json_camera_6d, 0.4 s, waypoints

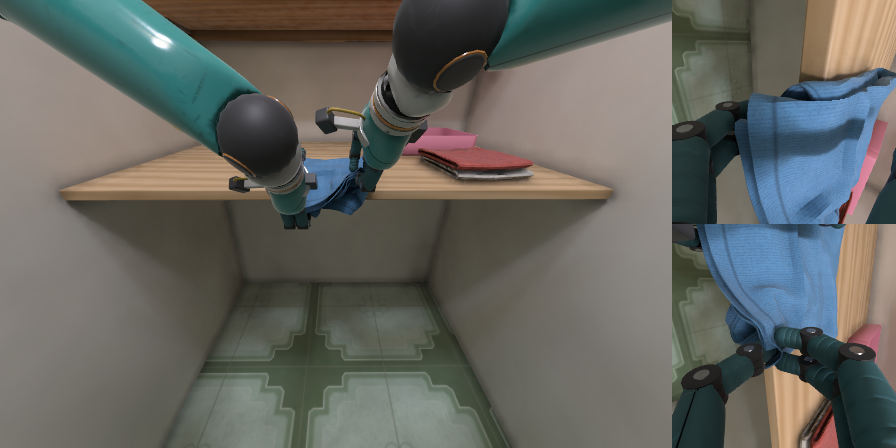R 41 -94 389, -15 17 97, 0 -98 17, 0, tips 0 -14 146, 12 1 141, -12 -1 140. L -68 -40 447, 2 18 98, 0 -98 18, 108, tips 0 101 129, 12 -24 147, -12 -25 147. Base. Head 2 28. Camera 951, 0 -88 -47
{"right": {"position": [0.041, -0.094, 0.389], "rotation": [-0.989, -0.024, -0.147, -0.002, -0.985, 0.175], "gripper": 0.000, "thumb": [0.000, -0.014, 0.146], "index": [0.012, 0.001, 0.141], "middle": [-0.012, -0.001, 0.140]}, "left": {"position": [-0.068, -0.040, 0.447], "rotation": [-1.000, 0.005, 0.018, -0.002, -0.984, 0.176], "gripper": 0.108, "thumb": [0.000, 0.101, 0.129], "index": [0.012, -0.024, 0.147], "middle": [-0.012, -0.025, 0.147]}, "base": [0.000, 0.000, 0.000], "head": [0.034, 0.489]}

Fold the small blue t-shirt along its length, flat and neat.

{"right": {"position": [0.041, -0.095, 0.389], "rotation": [-0.989, -0.026, -0.147, -0.001, -0.983, 0.184], "gripper": 0.000, "thumb": [0.000, -0.012, 0.145], "index": [0.012, -0.002, 0.139], "middle": [-0.012, -0.002, 0.139]}, "left": {"position": [-0.070, -0.053, 0.436], "rotation": [-1.000, 0.004, 0.018, -0.001, -0.983, 0.183], "gripper": 0.108, "thumb": [0.000, 0.100, 0.130], "index": [0.012, -0.025, 0.147], "middle": [-0.012, -0.024, 0.147]}, "base": [0.001, 0.000, 0.000], "head": [0.033, 0.489]}
